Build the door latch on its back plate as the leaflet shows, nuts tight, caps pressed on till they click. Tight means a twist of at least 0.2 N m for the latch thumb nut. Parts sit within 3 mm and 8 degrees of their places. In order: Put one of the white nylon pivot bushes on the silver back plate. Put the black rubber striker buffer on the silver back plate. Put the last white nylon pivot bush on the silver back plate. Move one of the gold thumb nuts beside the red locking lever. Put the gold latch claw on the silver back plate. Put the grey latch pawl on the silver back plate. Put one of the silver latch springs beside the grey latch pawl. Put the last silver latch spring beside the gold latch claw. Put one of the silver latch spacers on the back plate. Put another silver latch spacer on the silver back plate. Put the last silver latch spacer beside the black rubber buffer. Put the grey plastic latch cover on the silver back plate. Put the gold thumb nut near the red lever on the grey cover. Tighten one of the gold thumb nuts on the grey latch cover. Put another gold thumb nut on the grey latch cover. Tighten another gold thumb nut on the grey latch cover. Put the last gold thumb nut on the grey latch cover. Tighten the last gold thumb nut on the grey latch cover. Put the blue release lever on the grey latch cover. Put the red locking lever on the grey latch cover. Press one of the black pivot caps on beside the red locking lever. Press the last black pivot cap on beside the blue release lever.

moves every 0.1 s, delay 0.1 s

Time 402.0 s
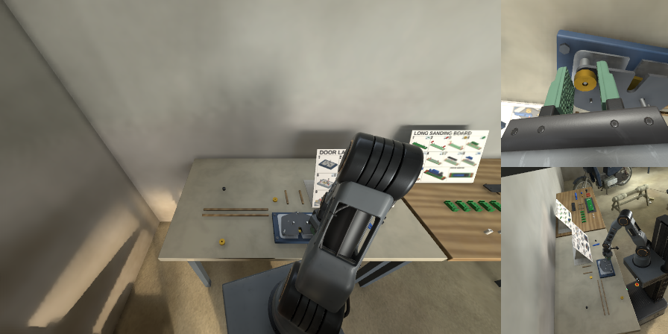C543 R571676334500600500415500448032e552551301

R500499500500449500500
R500499500500452500500
R500500500500470500500
R500500500500490500469
hold
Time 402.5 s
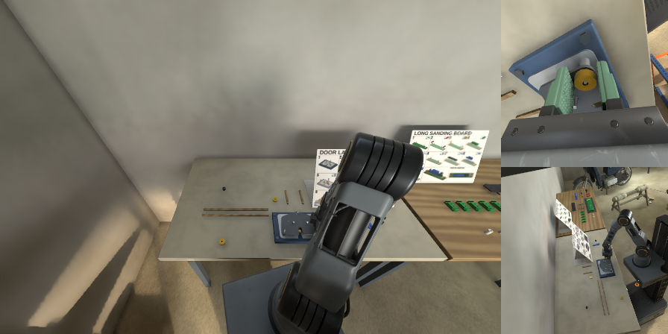C543 R571676334500600500474500403032e552551301

hold
hold
hold
hold
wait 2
R500500500500514500500
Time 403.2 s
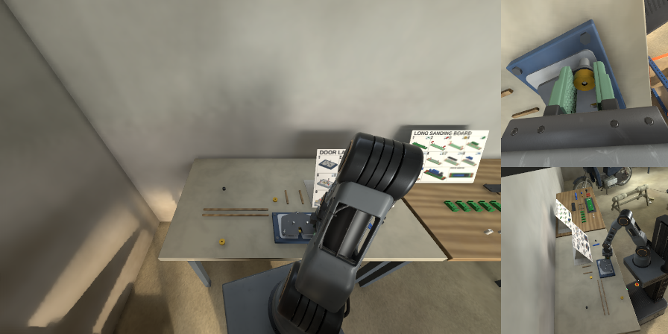C543 R571676334500600500474500403025e552551301

R500500500500529500500
R501499500500533500500
R501499500500533500500
R501499500500533500500
R500499501500533500500
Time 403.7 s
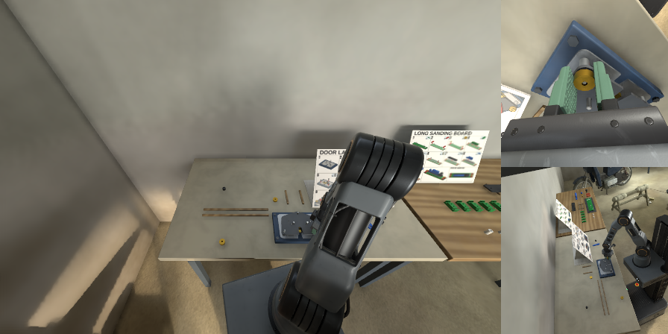C543 R571676334500600500424500435025e552550301

R501499500500533500500
R501500500500533500500
R501500500500533500500
R501499501500531500500
R501499501500519500500
